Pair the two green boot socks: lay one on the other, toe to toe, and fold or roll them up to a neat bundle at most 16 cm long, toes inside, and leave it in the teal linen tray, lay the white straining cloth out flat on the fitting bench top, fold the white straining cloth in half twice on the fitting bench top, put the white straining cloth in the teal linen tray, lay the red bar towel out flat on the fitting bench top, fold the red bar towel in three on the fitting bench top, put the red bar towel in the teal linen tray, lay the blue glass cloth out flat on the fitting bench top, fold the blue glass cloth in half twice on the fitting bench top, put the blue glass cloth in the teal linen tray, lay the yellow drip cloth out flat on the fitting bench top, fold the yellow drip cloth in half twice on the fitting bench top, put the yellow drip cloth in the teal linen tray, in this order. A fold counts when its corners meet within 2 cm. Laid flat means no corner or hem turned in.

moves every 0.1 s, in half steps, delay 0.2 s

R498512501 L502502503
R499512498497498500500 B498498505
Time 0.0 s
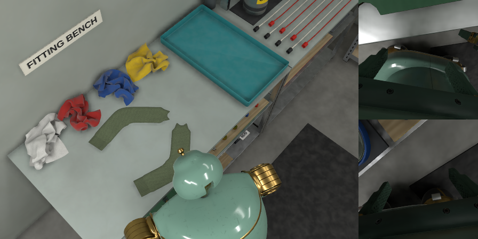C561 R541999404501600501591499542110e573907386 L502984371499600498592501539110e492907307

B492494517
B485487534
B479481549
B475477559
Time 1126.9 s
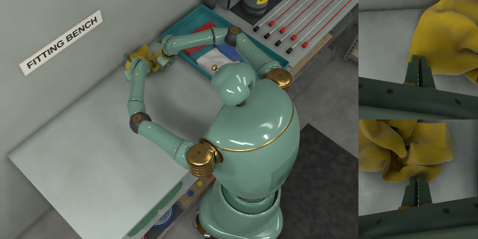C561 R486891544481597516563500578004e575826535 L449891529477589540589502546004e472838428

R504508462 L562490509
R504506462 L560488510
L563486510
R502498463 L563480507
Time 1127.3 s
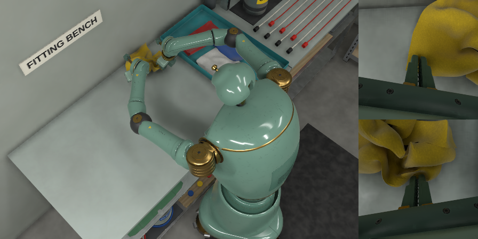C561 R485893544481597516563500578004e575828534 L449892529477589540589502546004e473839428

hold
hold
hold
hold
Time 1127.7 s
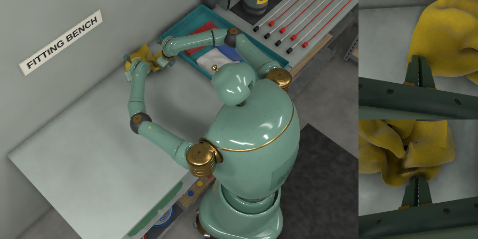C561 R485893544481597516563500578004e575828534 L449892529477589540589502546004e473839428

hold
hold
hold
R502500463
R502502463 L563482510
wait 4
R504502462498488501500 L563482507
R506502461498486501500 L564484502
R508502461500486500500 L564486495503514498500
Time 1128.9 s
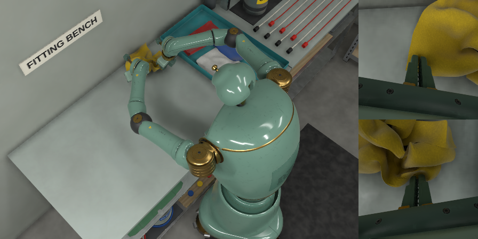C561 R486893544481597516563500578004e575828534 L449892529477589540589502546004e473839428

R512504459499484498500 L563488487500512497500
R515504456498482497500 L562490483500510497500
R519504456498480497500 L563494480500510497500
R519506456498480497500 L559498475500510497500
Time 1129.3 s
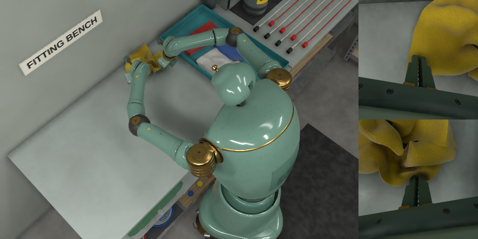C561 R486893543479597515560500580004e576828535 L450893525477590538588502547004e471840426

R519506456498480497500 L558500474498508497500
R520506457498482497500 L554502472498508497500
R523506458496482495500 L554506472496508495500
R520508460498482497500 L551508471495508496500
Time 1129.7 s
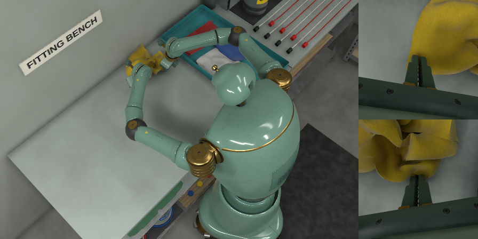C561 R489893541479597514553500585004e579828537 L452893520477590536587502550004e468840422

R520508463498482497500 L548510471495508496500
R522508463496484495500 L546510468495506496500
R524508465496484495500 L543512468495506496500
R522510466498484497500 L542514469495504496500
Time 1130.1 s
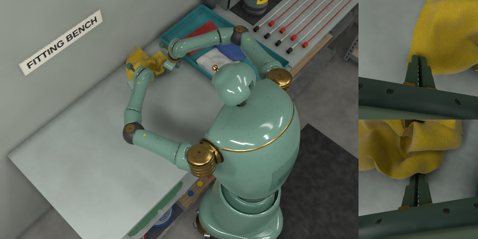C561 R492893538478597511546500589004e582829538 L454893514478592534586502551004e465840417

R522510466498482494500 L542514466494504495500
R524510465498480494500 L538516464494504495500
R524510465498480494500 L535516464494504495500
R525510466498480494500 L535516464492502496500
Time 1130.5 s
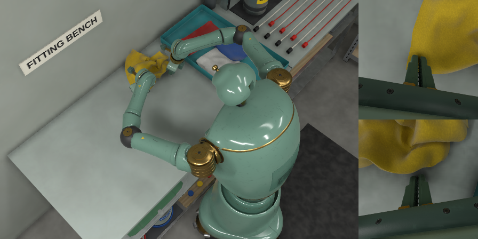C561 R495893536478597510538499592004e584829539 L457893507479593531585502553004e463840413

R525510466497478492500 L532516463492502496500
R525510466497478492500 L531516464492502493500
R526510465497478492500 L530516463492500493500
R526510468498478494500 L527516462492500496500
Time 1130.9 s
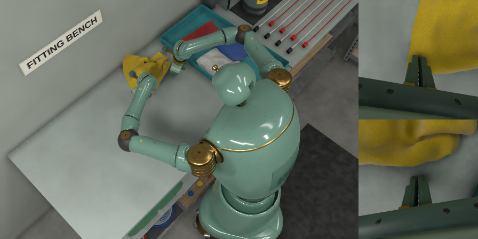C561 R499893533479597507527499596004e587829540 L460893500480594527584502555004e461840409

R526510471498480494500 L525516464492500496500
R526510468497480492500 L525516464492500496500
R526510468497480492500 L525516464494500495500
R527510470498480494500 L525514464494498495500
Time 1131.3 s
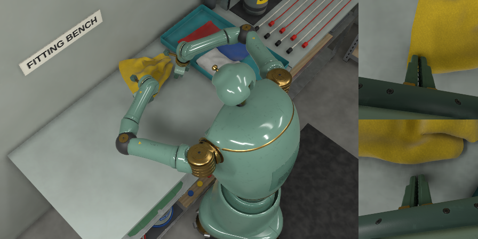C561 R502893529479598504515499599003e590830541 L463893494482595524582502557004e460839405

R527510472500482493500 L524514462491498494500
R525510474500482493500 L524514465491498494500
R526510475498482494500 L522512466494498495500
R527510472498482494500 L522512466494496495500
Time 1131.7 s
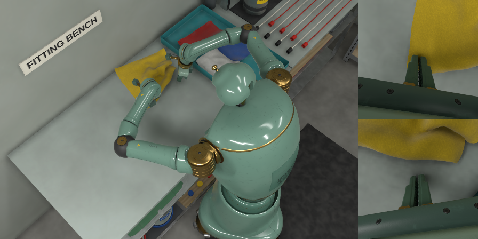C561 R506893525482598501501499600003e591830542 L466893487484597520582502558004e458838402

R530510473500482493500 L522512466492496496500
R531508472500482493500 L523512468492496496500
R530508473500482493500 L525512466494496495500
R528508474501482494500 L526510468494498495500
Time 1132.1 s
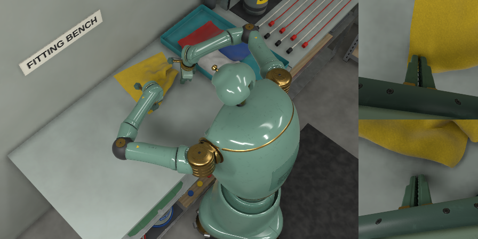C561 R511893521483599499489499599003e593830542 L470893481486598516580502560004e457837399

R527510472499482496500 L526510468494498495500
R527510472499484496500 L526510471494496495500
R528508474499486496500 L525510474494496495500
R523508478500488493500 L522508476495498496500
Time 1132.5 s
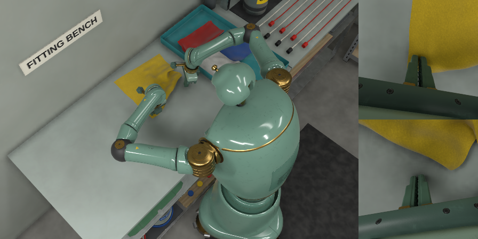C561 R515894516485599497476499597003e595830543 L475893475489599513579501561004e456836396

R518506481498490494500 L518508481496498498500
R516506485499492496500 L513508488
hold
hold
